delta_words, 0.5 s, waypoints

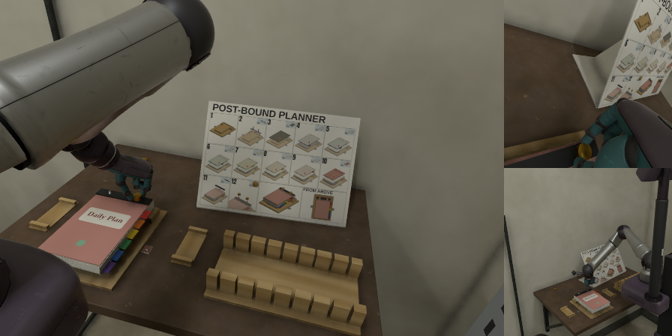R -255 511 650, -1 100 1, 82 1 57, 8, tips 15 30 124, 16 60 125, 7 45 62, -10 43 56, -22 42 51. Base. Camera 592, 4 53 84, 100 -7 0

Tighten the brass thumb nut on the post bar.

R left 2 tipnear 1 cw 71 tipright 1 close 8t503517495i502484494m500500500r500500500l501499500 B500500500
